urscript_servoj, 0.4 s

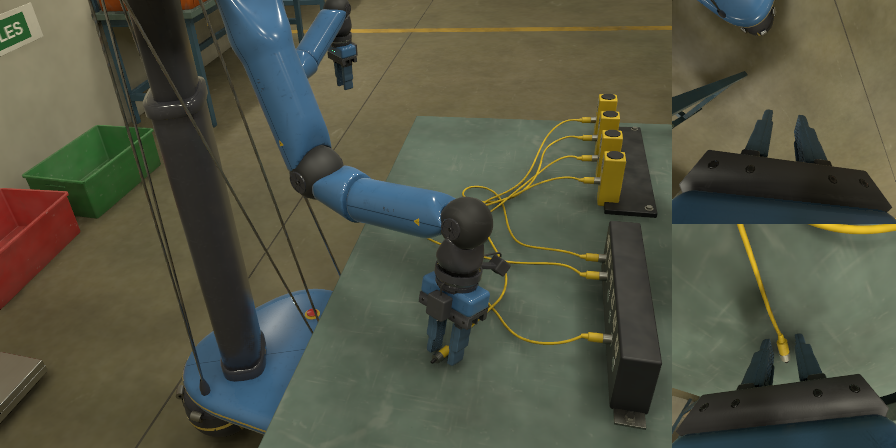R joints 50 15 85 -12 -101 90, 330 -587 815, -17 -13 -98, 60 -80 0, 31. L joints 56 0 113 0 -113 -32, 275 505 860, 0 1 -100, -41 91 1, 32. Torso joints 690. Base. Camera 173 -1266 1530, 1 83 -55, 99 -8 -10
servoj([0.8744, 0.2589, 1.4910, -0.2138, -1.7554, 1.5792]) # right
rq_move(170) # right
servoj([0.9760, 0.0074, 1.9723, -0.0030, -1.9680, -0.5598]) # left
rq_move(167) # left
set_torso([0.690])
set_base([0.000, 0.000, 0.0000])

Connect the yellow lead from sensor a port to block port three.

servoj([0.8779, 0.2576, 1.4874, -0.2077, -1.7518, 1.5773]) # right
rq_move(254) # right
servoj([0.9748, 0.0074, 1.9737, -0.0035, -1.9694, -0.5588]) # left
set_base([0.000, 0.000, -0.0002])
